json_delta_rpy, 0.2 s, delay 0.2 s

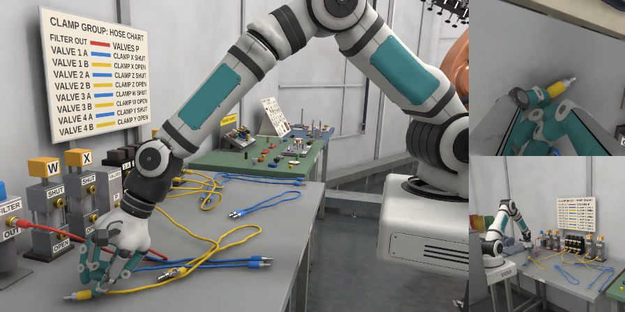R 620 385 25, 32 35 -88, 79 -61 5, 12, tips 0 -9 147, -20 7 93, 16 21 146, -6 3 148, 12 4 124. Base. Camera 159 806 393, 40 -89 -22, -91 -41 1

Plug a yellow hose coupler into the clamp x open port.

{"arm": {"position": {"x": 0.2, "y": -0.8, "z": 3.8}, "grip": 0.06}}
